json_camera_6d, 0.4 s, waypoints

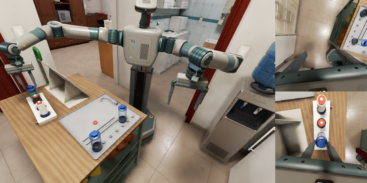R -754 -39 879, -7 80 60, -79 32 -52, 50. L 234 68 660, -8 80 60, -97 -20 15, 128. Base. Camera 727, 8 -80 -60
{"right": {"position": [-0.754, -0.039, 0.879], "rotation": [0.607, 0.510, -0.609, -0.791, 0.318, -0.523], "gripper": 0.050}, "left": {"position": [0.234, 0.068, 0.660], "rotation": [-0.236, 0.567, -0.789, -0.969, -0.200, 0.145], "gripper": 0.128}, "base": [0.000, 0.000, 0.000]}

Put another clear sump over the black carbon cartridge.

{"right": {"position": [-0.744, -0.053, 0.861], "rotation": [0.625, 0.505, -0.595, -0.777, 0.325, -0.540], "gripper": 0.050}, "left": {"position": [0.233, 0.068, 0.660], "rotation": [-0.235, 0.567, -0.790, -0.969, -0.201, 0.145], "gripper": 0.128}, "base": [0.000, 0.000, 0.000]}
